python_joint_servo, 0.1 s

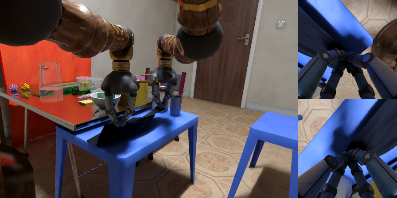R joints 35 41 -41 63 25 -95 -44, 772 -417 552, 0 0 -100, 71 71 0, 0, tips 0 -6 181, 12 0 180, 0 11 180, -10 2 180. L joints -85 46 75 77 -44 -91 59, 547 -218 551, 0 0 -100, -71 -71 0, 1, tips 0 9 180, 13 0 179, 0 -12 179, -11 1 179. Torso joints 180. Camera -122 -215 805, 96 -15 -25, -14 -99 5
right.servo_j([0.614, 0.711, -0.716, 1.094, 0.438, -1.656, -0.772])
right.gripper.move(0.000)
right.move_thumb(0.000, -0.006, 0.181)
right.move_index(0.012, 0.000, 0.180)
right.move_middle(0.000, 0.011, 0.180)
right.move_ring(-0.010, 0.002, 0.180)
left.servo_j([-1.479, 0.808, 1.313, 1.343, -0.771, -1.590, 1.037])
left.gripper.move(0.001)
left.move_thumb(0.000, 0.009, 0.180)
left.move_index(0.013, 0.000, 0.179)
left.move_middle(0.000, -0.012, 0.179)
left.move_ring(-0.011, 0.001, 0.179)
torso.move(0.180)

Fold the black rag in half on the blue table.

right.servo_j([0.557, 0.773, -0.696, 1.056, 0.463, -1.681, -0.745])
right.move_thumb(0.000, 0.021, 0.163)
right.move_index(-0.024, 0.000, 0.155)
right.move_middle(0.000, -0.024, 0.155)
right.move_ring(0.024, 0.000, 0.155)
left.servo_j([-1.421, 0.839, 1.294, 1.379, -0.798, -1.640, 0.965])
left.gripper.move(0.000)
left.move_thumb(0.000, -0.016, 0.163)
left.move_index(-0.020, 0.000, 0.156)
left.move_middle(0.000, 0.022, 0.155)
left.move_ring(0.021, 0.000, 0.155)
